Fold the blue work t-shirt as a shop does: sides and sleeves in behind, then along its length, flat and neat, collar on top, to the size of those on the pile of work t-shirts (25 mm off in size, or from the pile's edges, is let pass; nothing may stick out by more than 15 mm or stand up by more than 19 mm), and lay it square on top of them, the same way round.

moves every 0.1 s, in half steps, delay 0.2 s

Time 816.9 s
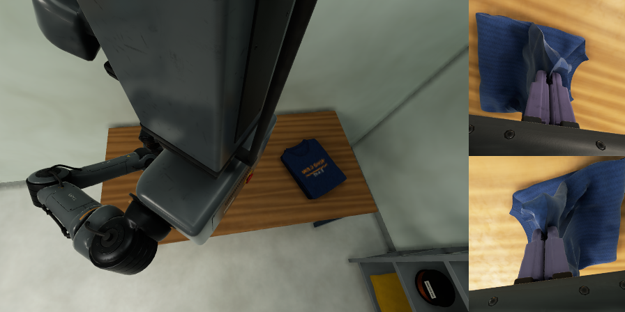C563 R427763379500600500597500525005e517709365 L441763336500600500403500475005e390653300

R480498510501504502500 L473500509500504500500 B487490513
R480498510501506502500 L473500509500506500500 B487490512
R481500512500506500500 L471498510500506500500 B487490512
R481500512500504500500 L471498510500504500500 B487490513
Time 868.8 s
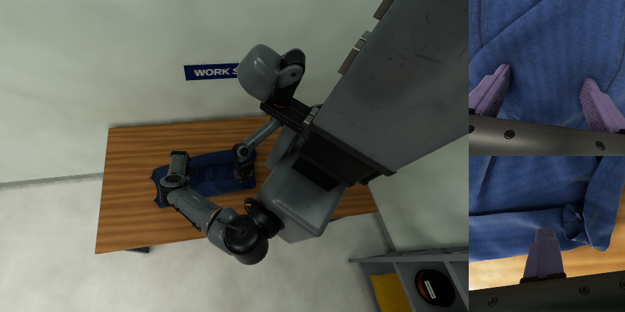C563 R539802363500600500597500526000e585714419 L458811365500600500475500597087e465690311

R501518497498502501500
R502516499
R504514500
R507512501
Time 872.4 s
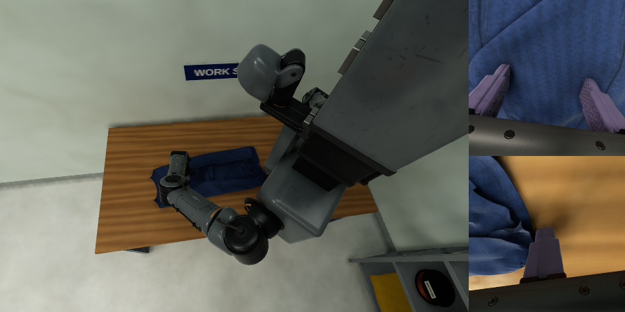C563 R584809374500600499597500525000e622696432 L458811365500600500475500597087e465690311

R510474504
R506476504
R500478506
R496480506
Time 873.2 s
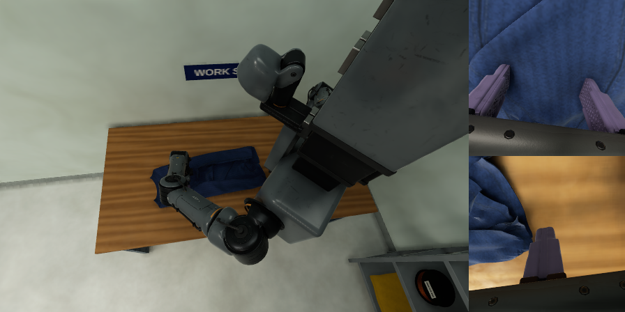C563 R586800376500600499597500525000e625690435 L458811365500600500475500597087e465690311

R491486504
R486486503
R488486503
R488488503
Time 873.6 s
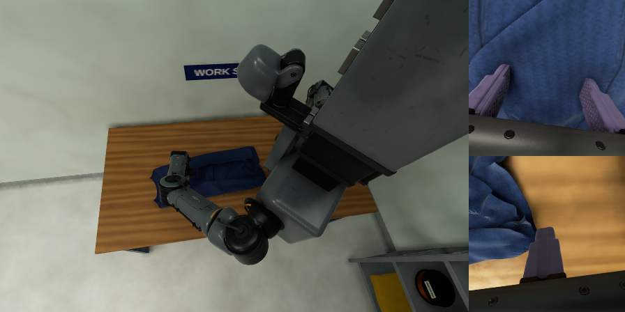C563 R583796377500600499597501525000e624689436 L458811365500600500475500597087e465690311

R488490503
R492494501
hold
hold
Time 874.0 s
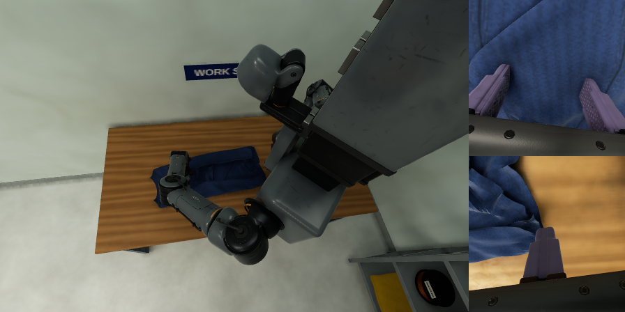C563 R581794377500600499597501525000e622689436 L458811365500600500475500597087e465690311

hold
R493500505 L501506497
R487502510
R481502512
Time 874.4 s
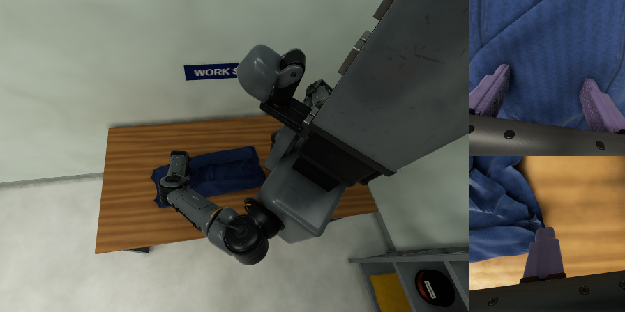C563 R580794377500600499597500525000e622690436 L458811365500600500475500597087e465690311

R477502514
R475502517
R473502518
R471502518502500499500
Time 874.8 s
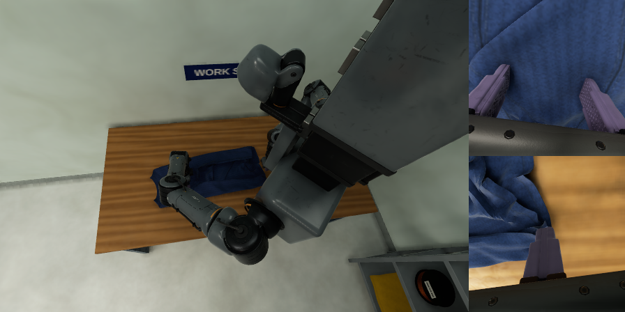C563 R575794381500600499597501525000e619690437 L458811365500600500475500597087e465690311

R469502519
R467502520
R470502521 L502508499
R469502519
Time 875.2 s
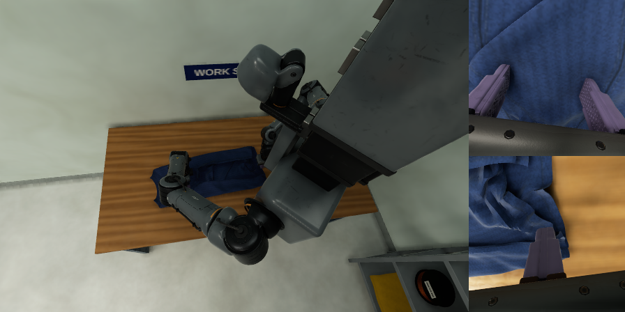C563 R568795385500600500597500525000e614692437 L458811365500600500475500597087e465690311

R469502519
R472502520
R471502518
R475502517
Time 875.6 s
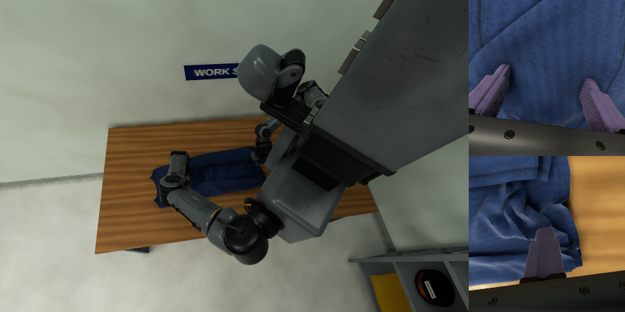C563 R561795389500600500597500525000e610692438 L458811365500600500475500597087e465690311

R476502516
R480502515
R482500509
R492500506
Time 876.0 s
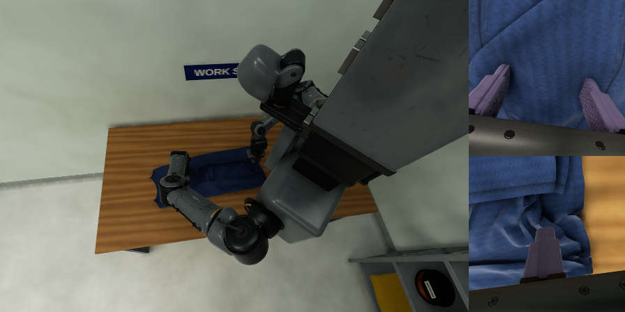C563 R555796393500600500597500525000e607693438 L458811365500600500475500597087e465690311

hold
hold
hold
R503504497
R504508494
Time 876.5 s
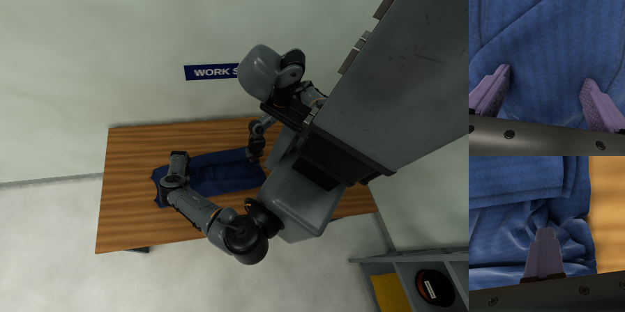C563 R554796393500600500597500525000e606693438 L458811365500600500475500597087e465690311

R504512490
R504514490502498499500
R506514489
R506516489e495504498
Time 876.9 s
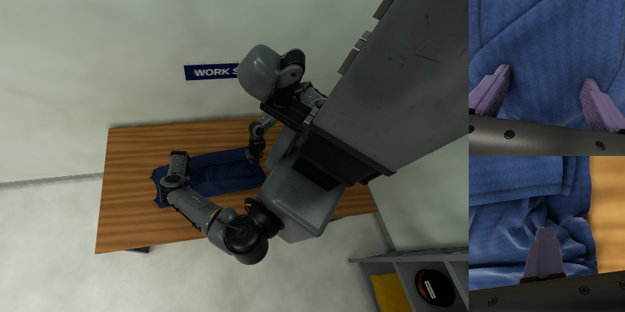C563 R555798392500600501597500525000e605695437 L458811365500600500475500597087e465690311

R505518491
R503518492
R504520494
R503520497
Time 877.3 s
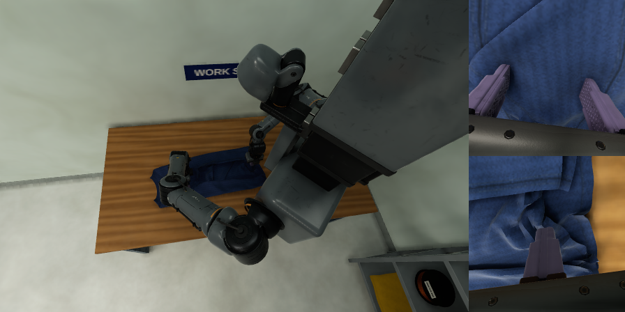C563 R556802389500600501597499526000e604696436 L458811365500600500475500597087e466690311

R500520500
R500520500
R500520500
R502520499
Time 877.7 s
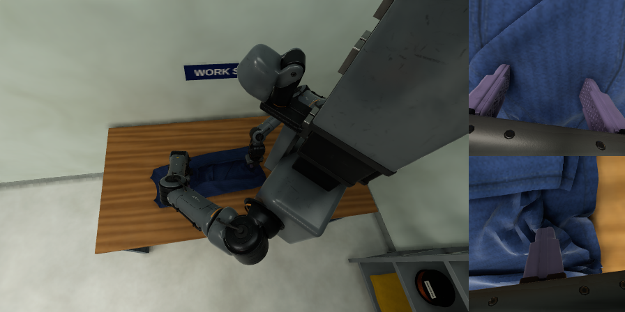C563 R556806389500600501597499526000e604698434 L458811365500600500475500597087e466690311

R502518499
R500516500
R501514502
R502512499
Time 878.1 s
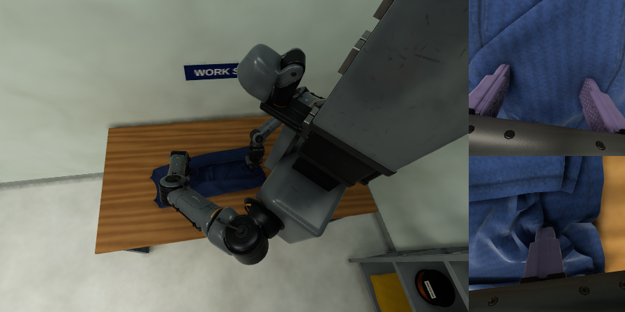C563 R556811389500600501597499526000e603700433 L458811365500600500475500597087e466690311

R502508499
hold
L501506497
hold
hold
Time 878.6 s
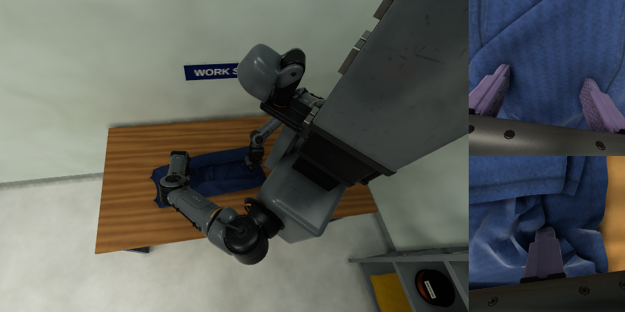C563 R556812389500600501597500526000e603700433 L458811365500600500475500597087e465690311

hold
R503502501
R505502502
R510502503
R512502504
R514502503
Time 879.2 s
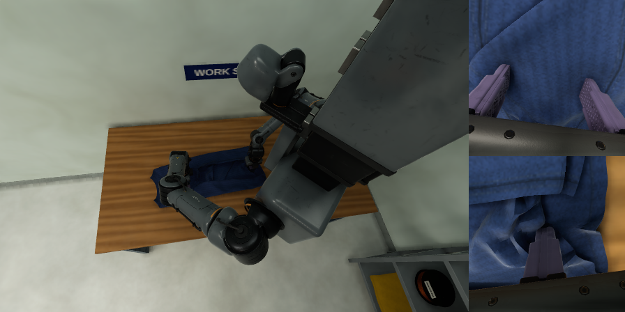C563 R556812389500600501597500526000e604700433 L458811365500600500475500597087e465690311

R514502503
R514502503
R515502505
R515504505
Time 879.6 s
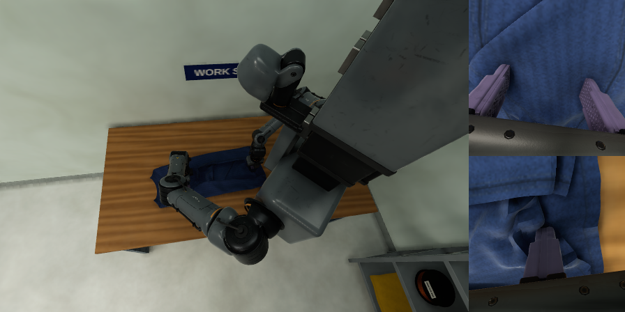C563 R558812390500600501597500526000e605699434 L458811365500600500475500597087e465690311

R517502504
R517502504
R517502504
R518502506 L502508499
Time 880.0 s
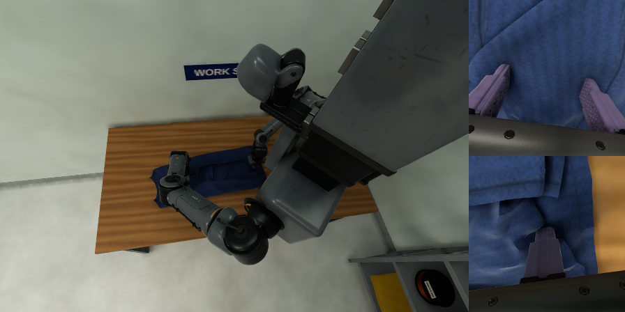C563 R561812391500600501597500526000e608698434 L458811365500600500475500597087e465690311

R518504506 L502508499
R518502506
R518502506
R518504506
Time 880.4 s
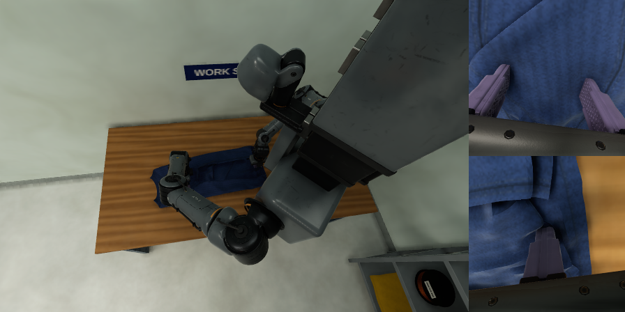C563 R563812392500600501597500526000e610697435 L458811365500600500475500597087e466690312

R517504504 L501506497
R519502505
R518502506
R515504505
